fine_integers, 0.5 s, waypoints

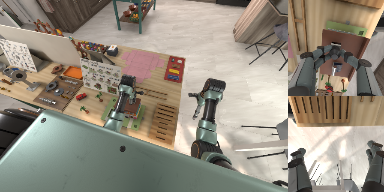R 506 -223 243, -1 0 -100, 100 4 -1, 126, tips 0 -86 139, 12 84 140, -12 85 140. L 446 209 205, 3 0 -100, -99 -13 -3, 18, tips 0 17 145, 12 -18 146, -12 -17 146. Base. Camera 118 20 888, 49 15 -86, 30 -96 0
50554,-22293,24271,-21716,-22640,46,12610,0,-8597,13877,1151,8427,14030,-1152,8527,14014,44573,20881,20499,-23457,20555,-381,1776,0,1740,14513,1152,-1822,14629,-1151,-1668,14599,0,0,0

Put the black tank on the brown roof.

50547,-22297,24277,-21713,-22636,37,12610,0,-8647,13850,1152,8438,14017,-1152,8433,14007,44392,20814,19247,-23440,20544,-340,250,0,646,14126,1151,-1001,14339,-1152,-940,14364,-3,9,0
